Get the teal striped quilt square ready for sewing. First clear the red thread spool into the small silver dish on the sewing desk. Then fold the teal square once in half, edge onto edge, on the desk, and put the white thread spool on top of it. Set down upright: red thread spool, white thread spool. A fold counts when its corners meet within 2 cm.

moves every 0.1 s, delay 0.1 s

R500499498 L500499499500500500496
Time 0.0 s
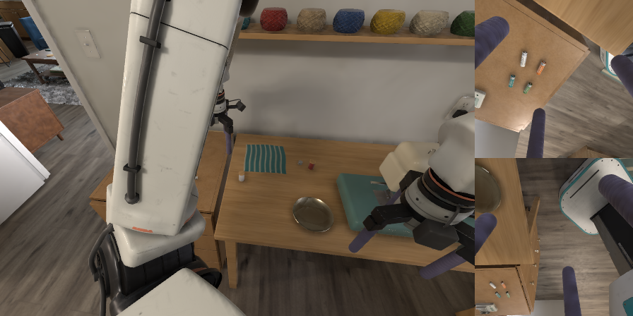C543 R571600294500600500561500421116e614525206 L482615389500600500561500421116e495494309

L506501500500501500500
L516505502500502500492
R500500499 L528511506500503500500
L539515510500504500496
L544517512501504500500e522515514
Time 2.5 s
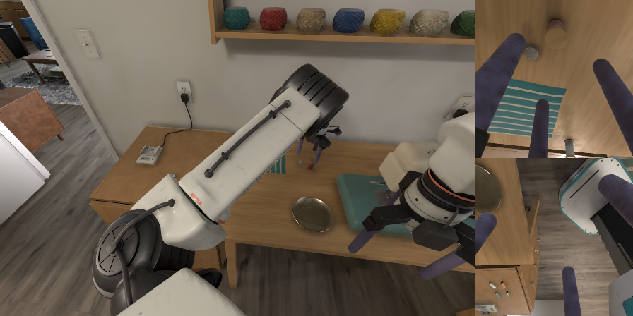C544 R571600294500600500561500421116e613525206 L578654415500600500531500405080e532548338

hold
hold
hold
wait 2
L499497498
L499497498
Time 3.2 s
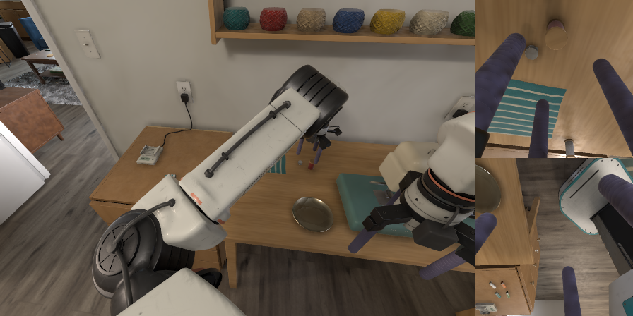C544 R571601294500600500561500421116e613525206 L578654415500600500531500405080e532548338

hold
hold
L505505499500500500489
L512513499500500500479
L513520498
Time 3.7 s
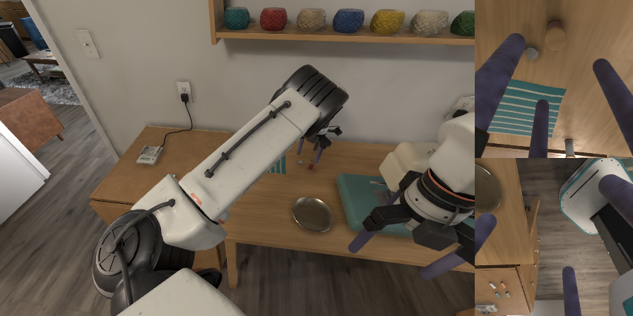C543 R571600294500600500561500421116e613525206 L580655415500600500530500405080e533552339

R500499499 L512523499500500500479
L507523499
L502522498501500499500
L500517498e504518502
L500511498e504516500
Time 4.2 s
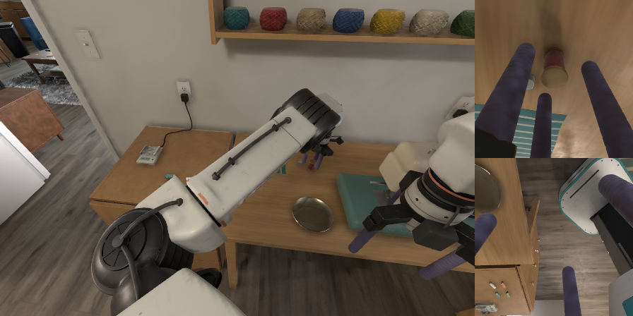C544 R571600294500600500561500421116e613525206 L584668415500600500531500405057e535562341

L500505498e502512503
L500500499
hold
L499498499500500500460
L499499499500500500460
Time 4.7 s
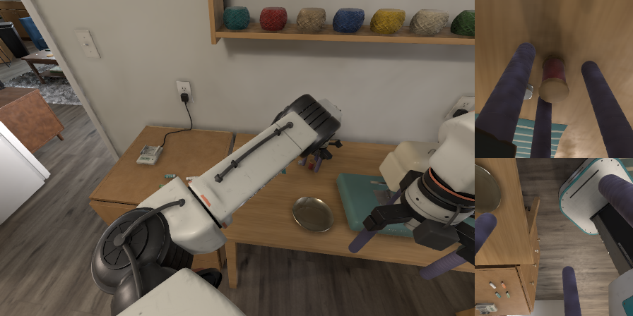C544 R571600294500600500561500421116e613525206 L584670415500600500531500405057e535563341

L499499499500500500460
L499499498500500500460
L499498498500500500465
hold
L499497499
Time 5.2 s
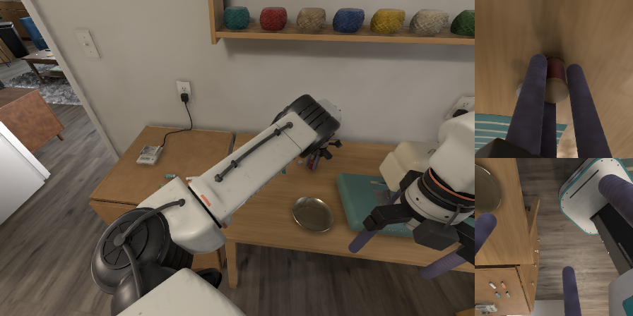C544 R571600294500600500561500421116e613525206 L584670415500600500531500405026e535563341

L499492499
L499486497
L498482493
L497481490
L497485490
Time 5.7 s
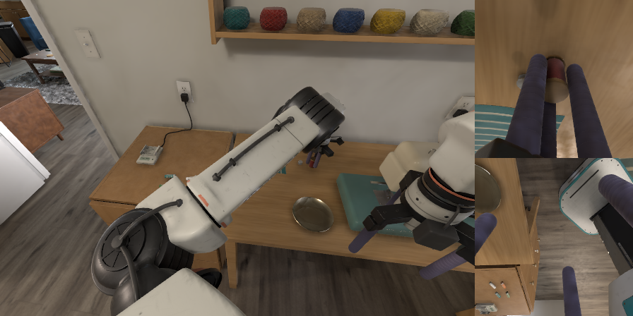C544 R571600294500600500561500421116e613525206 L584664413500600500531500405026e535556338

L498491492
hold
hold
L499499499
hold
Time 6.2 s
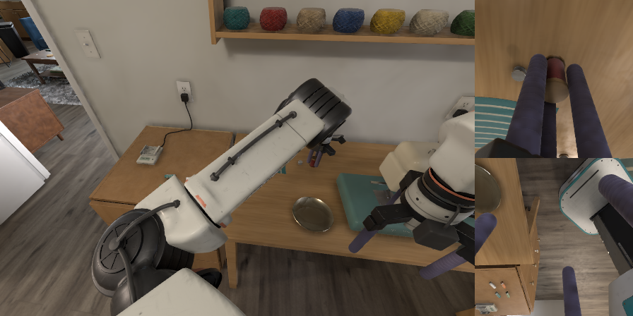C544 R571600294500600500561500421116e613525206 L583662412500600500531500405026e535554337

L499498497
L497498488
L494498477
L492498466501499500500
L490497458500498500500e509476471
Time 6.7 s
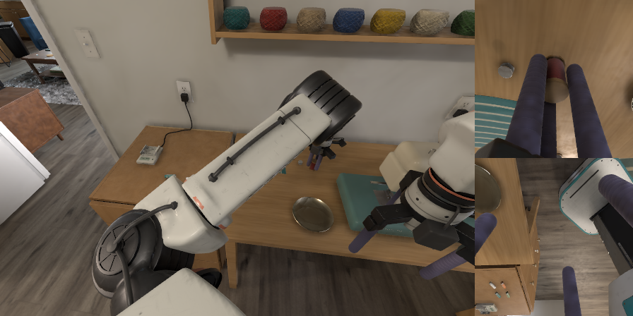C544 R571600294500600500561500421116e613525206 L581662403501600501531500405025e537545330

L489497453
L488498451499499501500
L488499451500498501500
L487498451500498501500e497476478
L487498450e490474486
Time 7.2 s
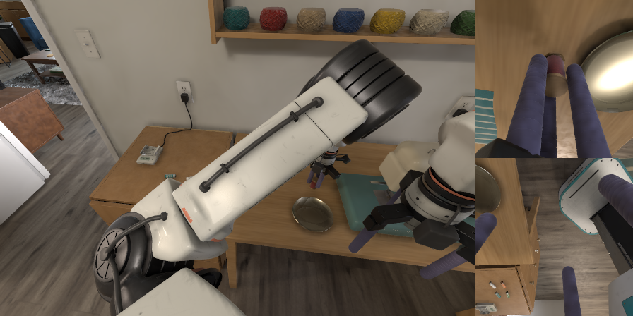C543 R571600294500600500561500421116e613525206 L575661377500600501534501406026e538530314

L488498451499499500500e489477488
L489502455499498500500e491483491
L491506462e494490495
L494512476e498499504
L497517490e503509511
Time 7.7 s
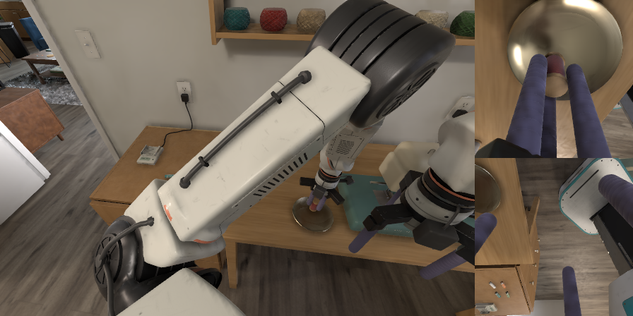C543 R571600294500600500561500421116e613525207 L570664356500600501536501407026e534521309

L499516498
L500510500
L500505500
L500505500500500500526
hold
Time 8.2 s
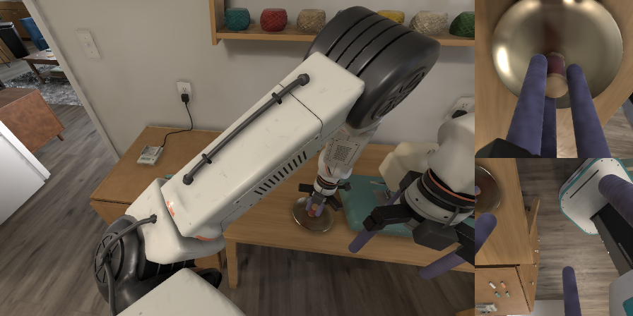C543 R571600294500600500561500421116e614525207 L571668356500600500536500407029e535524312

L499504500
hold
hold
hold
L500499500
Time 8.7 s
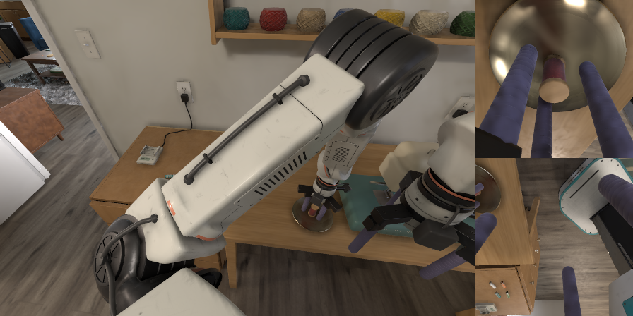C543 R571600294500600500561500421116e613525206 L570669355500600500536500407052e535524312

hold
hold
L499499499
hold
hold
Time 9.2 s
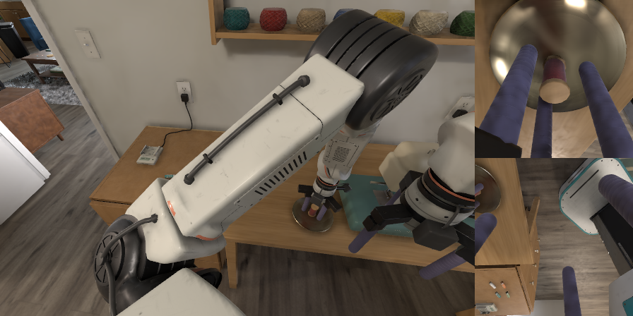C543 R571600294500600500561500421116e613525206 L570670355500600500536500407052e535524312

hold
hold
L499487499
L498473501
L492464508
L484465517500499500500
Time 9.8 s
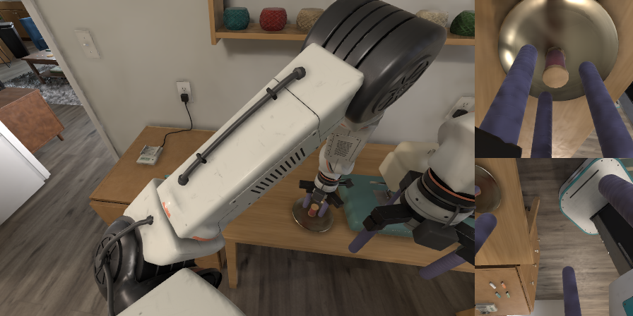C543 R571600294500600500561500421116e613525206 L569660357500600500536500407052e531518310

L475478528
L468494537500499500500
L465502541e485504530
L465502542500499500500e485506530
L465500541500499500500e484506530
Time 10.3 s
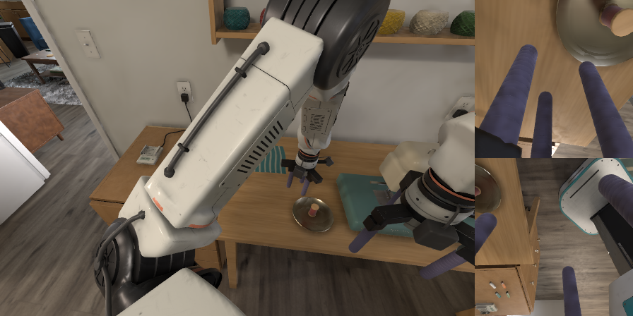C544 R571600294500600500561500421116e613525206 L552655376500600500538500407052e520515322

L465500540e484507529
L465501540501499500500e483509529
L465501540501499500503e482510528
L465501541500499499500e482511527
L465501540500499500500e482513527
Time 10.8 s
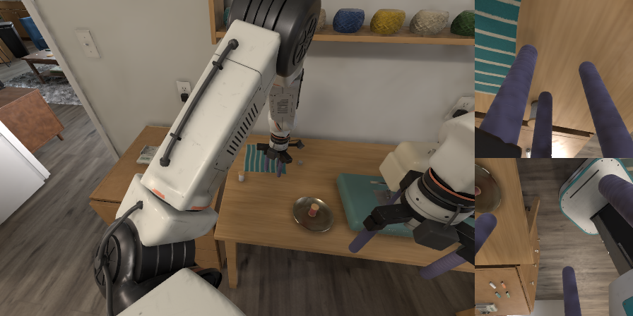C543 R571600294500600500561500421116e613525206 L533656399501600499539499408055e509519338

L465501540501499500500e481514526
L466500540501499500500
L466500540
L466500540501499500500
L468501537
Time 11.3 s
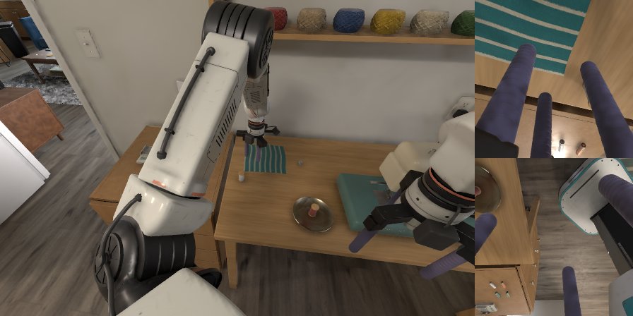C544 R571600294500600500561500421116e614525206 L514657422502600499541499409055e497526351

L471500532501499500500
L479499523
L488499514
L495499505
hold
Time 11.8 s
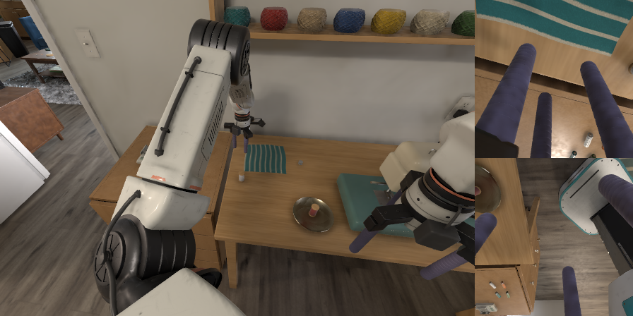C544 R571600293500600500561500421116e614525205 L504658433502600500542499409055e490532357

hold
hold
hold
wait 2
L501498499
hold
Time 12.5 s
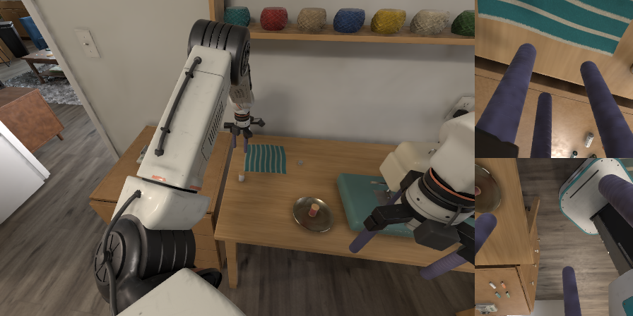C544 R571600294500600500561500421116e614525206 L505658434501600500542500409055e491532357

hold
hold
L506508500
L513519501
L514526502499499499500
L512527502e512527509
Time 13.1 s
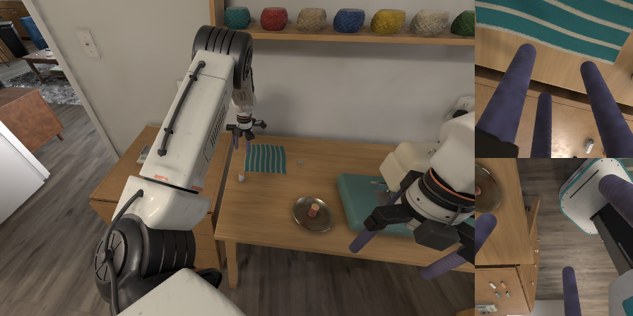C544 R571600294500600500561500421116e614525206 L509664434502600500542499409055e493539360

L506523500e510522507
L503515499
L500510498
L499507499501500500500
L499503499
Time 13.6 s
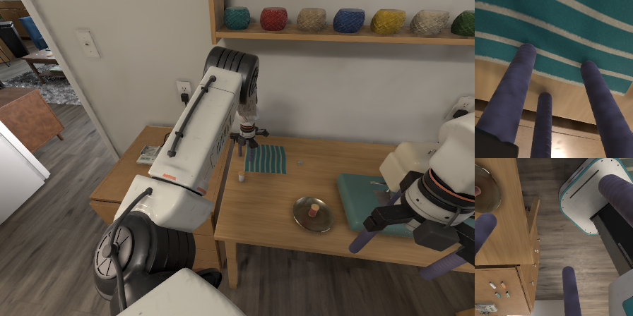C544 R571600293500600500561500421116e614525206 L511674435502600499542498409054e496545362

hold
hold
hold
L500502499500500500492
L500502499500500500490
L501502498
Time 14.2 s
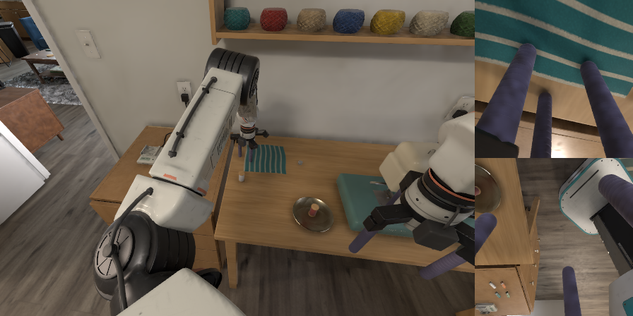C543 R571600294500600500561500421116e614525206 L511674435502600500542499409055e496546362

L501502498500500500487
L502502498
L501502498500500500490
hold
L500502499500500500496
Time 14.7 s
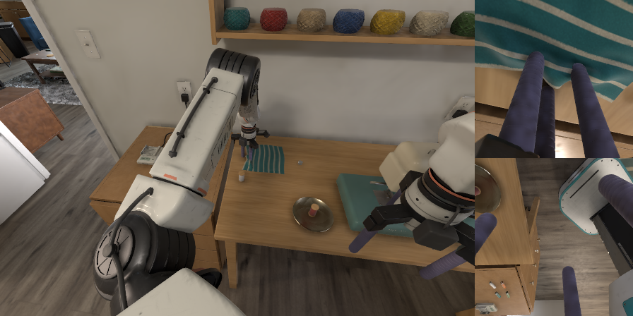C543 R571600294500600500561500421116e614525206 L512674435502600500542499409029e497546362

hold
L500502498500500500493
hold
L500502498500500501494
hold
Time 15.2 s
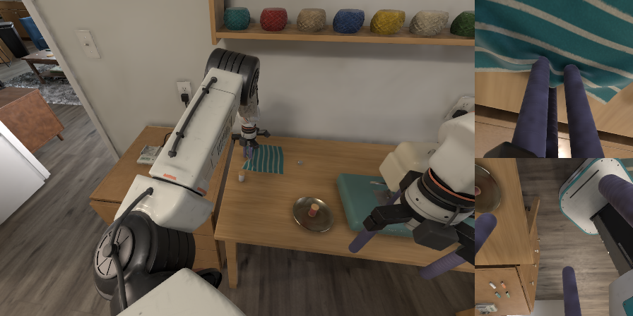C543 R571600294500600500561500421116e614525206 L513674435503600500542498409015e497546362

L500502498500500501493
L500502498500500501493
L500502498
hold
L501501498
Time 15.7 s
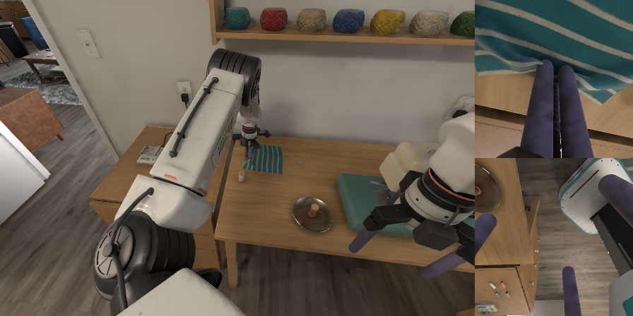C543 R571600294500600500561500421116e614525206 L513674435502600500542499409009e497546362

L503495498
L504488498
L504484498
L503485498
hold
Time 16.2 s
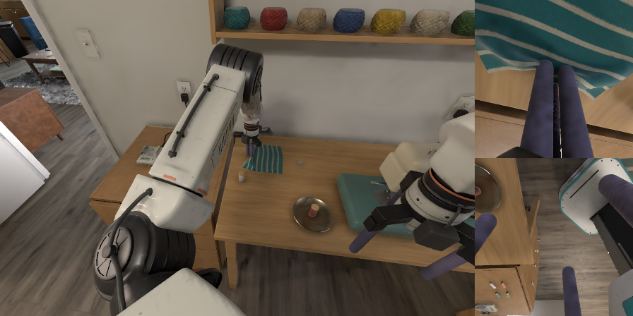C544 R571600293500600500561500421116e614525206 L515669434502600500542499409009e498542360

L500497499
L499499499500500500495
hold
hold
L500498498
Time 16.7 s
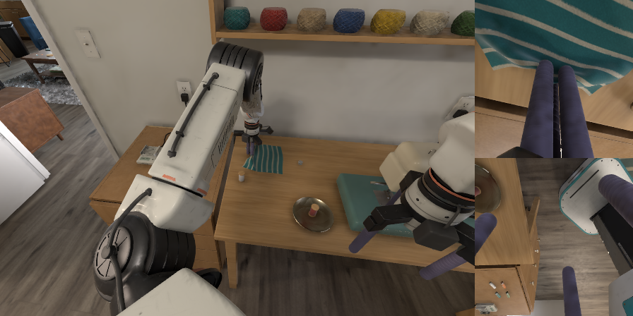C544 R571600294500600500561500421116e614525206 L515669434502600500542499409009e498542360

hold
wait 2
L508494498500500499500
L517490497
L525489497500501498500
L530491496
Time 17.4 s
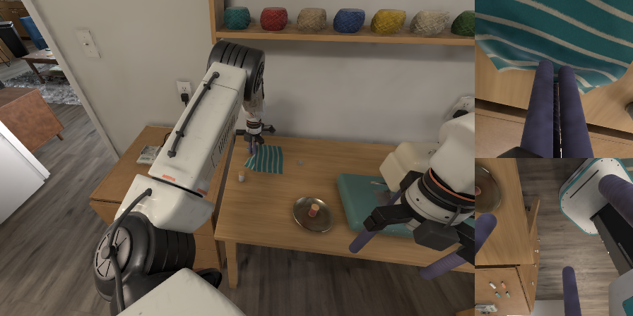C544 R571600294500600500561500421116e614525206 L520667434503600500542498409009e500541359

L532498496500500497500
L530505496499500497500
L527508497500500497500
L522509497500500497500
L517508496
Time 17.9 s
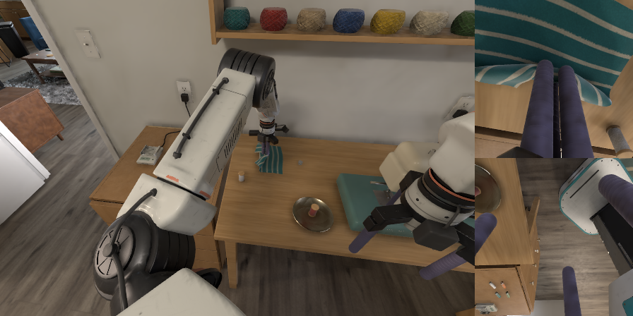C544 R571600294500600500561500421116e614525206 L536668433507600499541496409009e505546358

L511506497
L506502498
hold
hold
hold
hold
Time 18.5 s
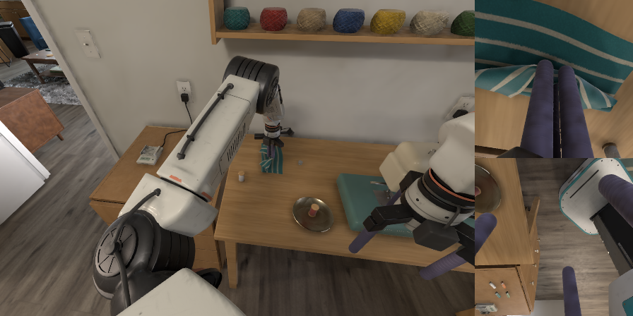C544 R571600294500600500561500421116e614525206 L540671432509600499541495409009e506548359

L504501499
L508502498
L509502498501499500500
L507501498501499500535
L504500498
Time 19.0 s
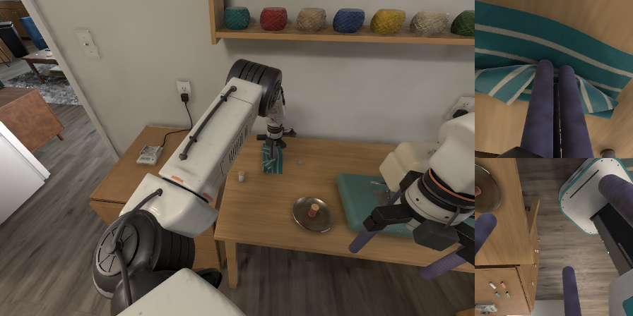C544 R571600294500600500561500421116e613525206 L544672432509600499542496409009e508550358

hold
hold
hold
hold
hold
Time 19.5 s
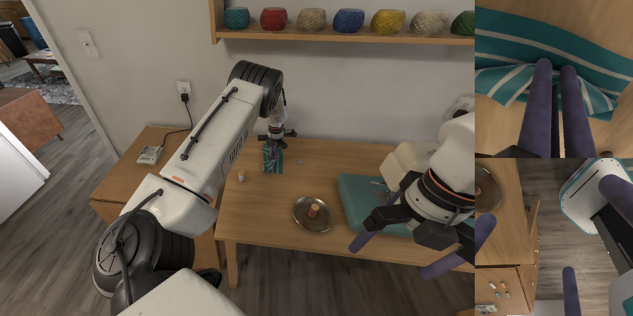C544 R571600294500600500561500421116e614525206 L544673432509600499542496409036e508551358

hold
L499498499500500499508
L495498499500500496500
L491498499500500492508
L489498499499500490500
